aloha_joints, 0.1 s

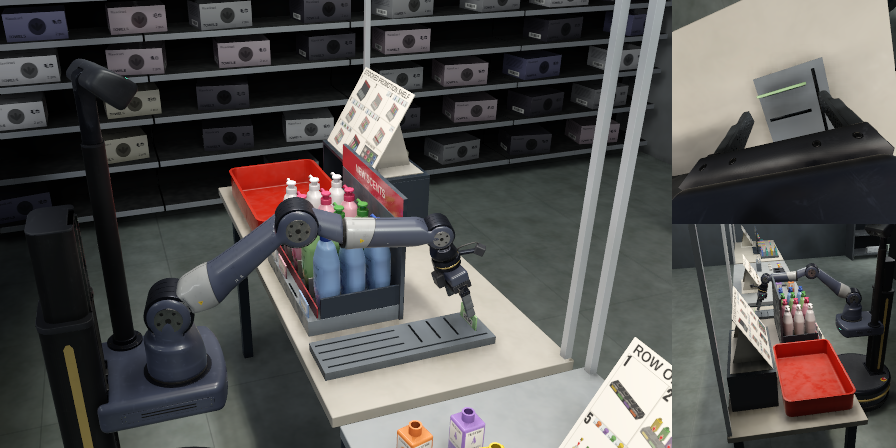R joints 10 61 32 5 68 -12, 766 -111 872, 34 1 -94, 2 -100 -1, 96. Torso joints 372. Base. Camera 19 -1450 1799, 27 86 -43, 95 -30 -1
[0.179, 1.067, 0.550, 0.080, 1.183, -0.211, 0.87, 0.372, 0.000, 0.000, 0.000]

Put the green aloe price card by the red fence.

[0.176, 1.107, 0.474, 0.078, 1.209, -0.205, 0.87, 0.372, 0.000, 0.000, 0.000]
